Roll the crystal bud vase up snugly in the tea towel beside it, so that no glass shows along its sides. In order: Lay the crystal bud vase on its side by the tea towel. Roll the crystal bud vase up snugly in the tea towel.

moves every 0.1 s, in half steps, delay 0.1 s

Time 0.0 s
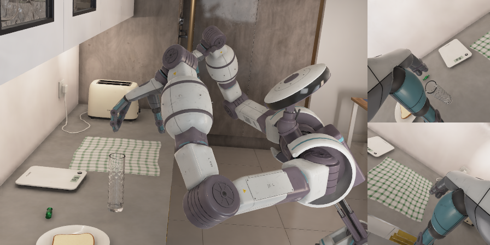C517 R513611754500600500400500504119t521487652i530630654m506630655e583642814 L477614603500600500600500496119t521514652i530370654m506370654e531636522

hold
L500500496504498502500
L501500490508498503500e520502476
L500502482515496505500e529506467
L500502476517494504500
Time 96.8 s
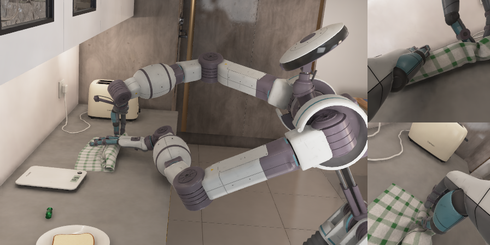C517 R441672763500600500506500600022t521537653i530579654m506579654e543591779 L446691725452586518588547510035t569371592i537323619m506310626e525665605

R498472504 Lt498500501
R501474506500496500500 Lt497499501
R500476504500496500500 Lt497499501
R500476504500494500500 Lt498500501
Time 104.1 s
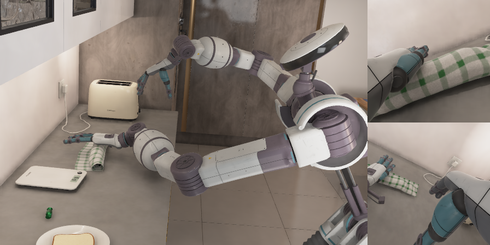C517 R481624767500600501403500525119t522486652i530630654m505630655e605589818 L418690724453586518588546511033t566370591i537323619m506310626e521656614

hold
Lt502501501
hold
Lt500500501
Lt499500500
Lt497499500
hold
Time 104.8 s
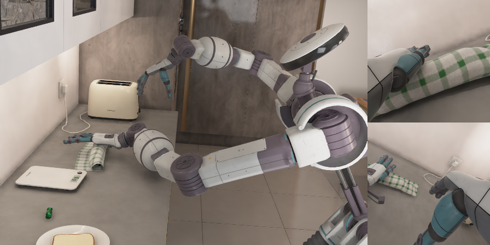C517 R481624767500600501403500525119t522486652i530630654m505630655e605589818 L418690724453586519588546511034t568371592i537323619m506310626e521656614

Lt499500500
hold
hold
hold
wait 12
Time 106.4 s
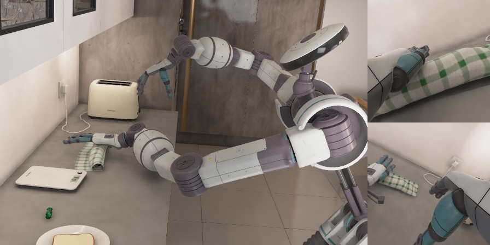C517 R481624767500600501403500525119t522486652i530630654m505630655e605589818 L418690724453586519588546511034t567371592i537323619m506310626e521656614

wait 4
L498508500t500500499
L498502500
L498498502t499499500
L498494502t498499500
L500490502t499499500
L500488500t499499500
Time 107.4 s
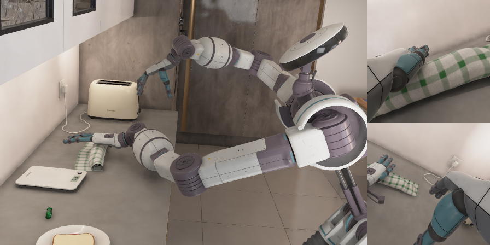C517 R480624767500600501403500525119t522486652i530630654m505630655e605589818 L418689724453586518588546511033t566370591i537323619m506310626e521656614

L502486500t502501501
R500500500 L504488500t505502501
L506490501t505502500
L510490501
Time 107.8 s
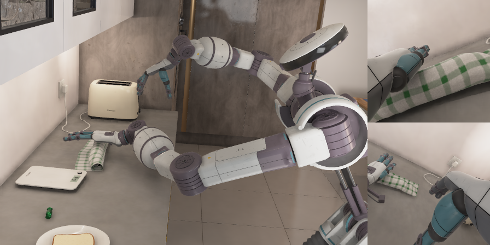C517 R481624767500600501403500525119t522486652i530630654m505630655e605589818 L419687724453586518588546510034t568371592i537323619m506310626e521655613

L518490502
L528490501e499498490
L534492503e499500488
L534494501e501504488
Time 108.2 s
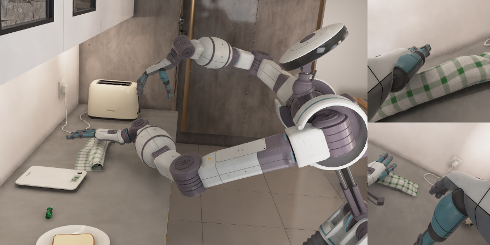C517 R480624767500600500403500525119t522486652i530630654m505630655e605589818 L422685724453586518588546510035t572372591i537323619m506310626e521655612

L537504504e503512492
L537506504e503512492
L536510502
L534510501
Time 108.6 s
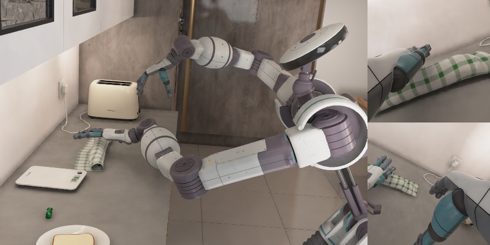C517 R480624767500600501403500525119t522486652i530630654m505630655e605589818 L430684725452586518588546511035t572372591i537323619m506310626e521657609

L526510501
L516512502
L506512501
L502512500
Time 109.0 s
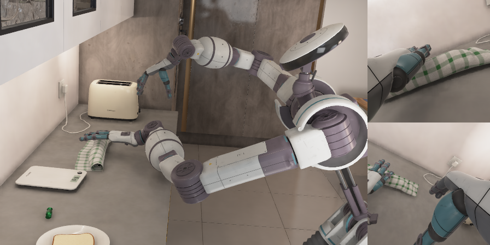C517 R481624767500600501403500525119t522486652i530630654m505630655e605589818 L435686725452586518588546511035t572372591i537323619m506310626e523660608

L502512500
L502512500
L502512500
L502512500
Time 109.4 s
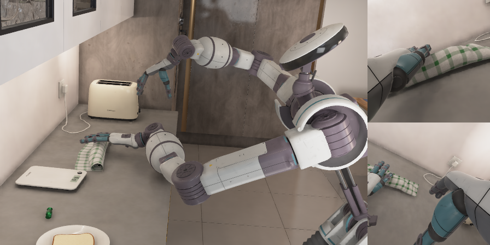C517 R480624767500600501403500525119t522486652i530630654m505630655e605589818 L436689725453586518588546510035t572372591i537323619m506310626e523661608

L502512500e500498500
L500510500
L500506500
hold
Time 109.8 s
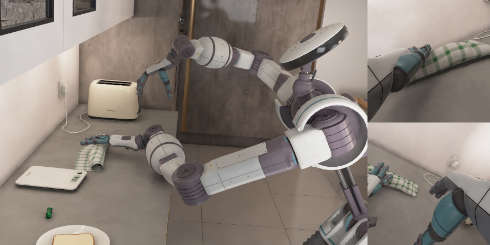C517 R480624767500600501403500525119t522486652i530630654m505630655e605588818 L436691725452586518588546510035t572372591i537323619m506310626e523661608

hold
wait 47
Lt501500501
hold
hold
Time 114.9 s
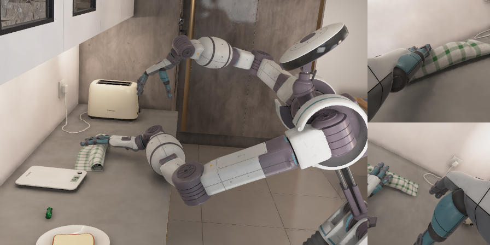C517 R480624767500600501403500525119t522486652i530630654m505630655e605589818 L436691725453586518588546510035t573372592i537323619m506310626e524662608

Lt501500500
hold
L498502500
L498504500t497499500
L498504500t496499500
L496504500
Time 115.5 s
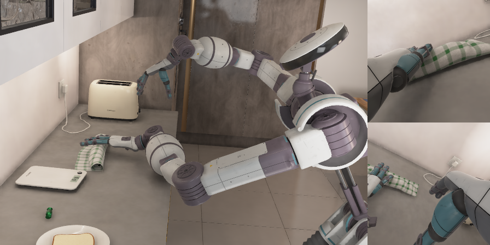C517 R481624767500600501403500525119t522486652i530630654m505630655e605589818 L436692725452586518588546510036t575373591i537323619m506310625e524662608

L496504500t497499501
L494504501t496499501
L492506499t497500501
L490506499t499501501
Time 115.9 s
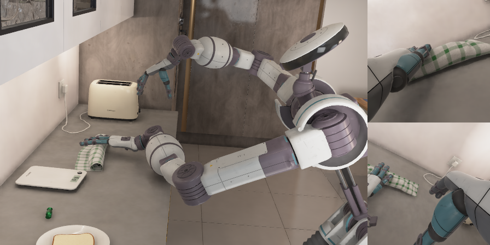C517 R481624767500600501403500525119t522486652i530630654m505630655e605589818 L435692725452586518588547510035t572371591i537323619m506310625e524662609

L486506499t499501501
L484504498t500501501
L482504498t500500502
L480504498t499500502m500501501
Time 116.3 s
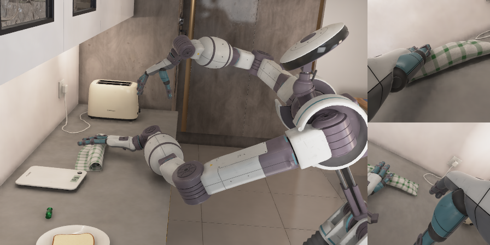C517 R481624767500600501403500525119t522486652i530630654m505630655e605589818 L433692725452586518588547511035t572372591i537323619m506310625e524661609

L478504498t499500502
L478504498
L478502500
L478502500t500501502e495488509
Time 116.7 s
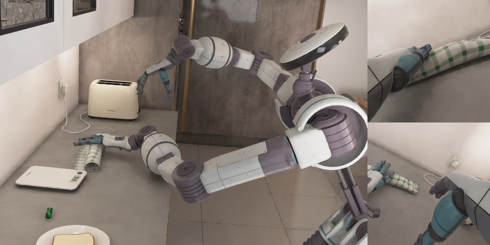C517 R481624767500600501403500525119t522486652i530630654m505630655e605589818 L429692725452586518588546510035t573372592i537323619m506311626e523661610

L480502500t501501502m500499500e495488509
L480504500t499500502e495490511
L480506502
L478506500m500499498
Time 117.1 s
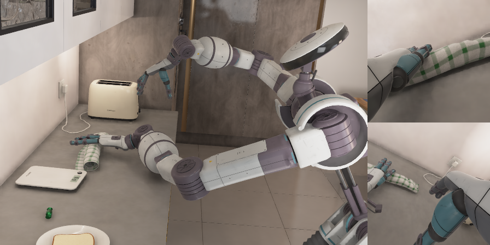C517 R481624767500600501403500525119t522486652i530630654m505630655e605589818 L425691725452586519588547511036t574373592i537323619m506310626e522659612

L478506500t497500501m500498497
L478504498t499501501m500498497
L478504500m500498497
L478504498e495486511
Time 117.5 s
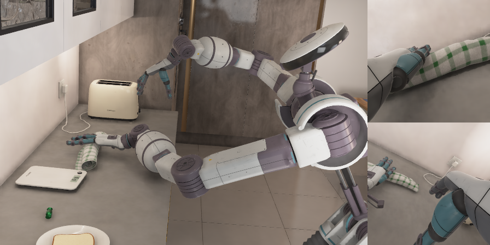C517 R481624767500600501403500525119t522486652i530630654m505630655e605589818 L421691725452586519588546511035t571372592i537323619m506311627e522657613

L478504500m500498497e491480509
L478504498t501501502e489476507
L478506500e491476509
L478506498m500497496e491474509
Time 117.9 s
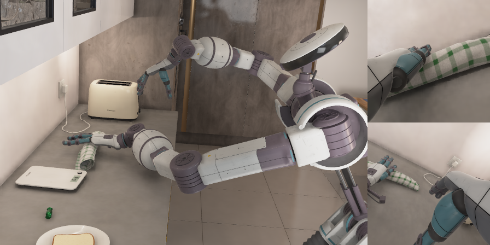C517 R481624767500600501403500525119t522486652i530630654m505630655e605589818 L417690725452586519588547511034t573373592i537323619m506313630e521654615

L478506498t499500501e491476511
L480508500e493478511
L480506500e493478511
L480506498e495480511
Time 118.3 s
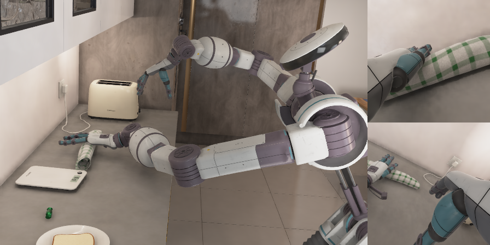C517 R481624767500600501403500525119t522486652i530630654m505630655e605589818 L413690725452586519588546511034t573372592i537323619m506314630e519649616

L482504498t499500501e497488510
L482502500e499492512
L482504500
L480504500t499500500
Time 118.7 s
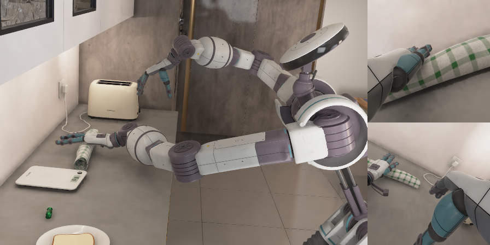C517 R481624767500600501403500525119t522486652i530630654m505630655e605589818 L409690725453586518588546510034t573373592i537323619m506314630e518646618

L482504500
L482506500t499500500
L482504500
L484504500
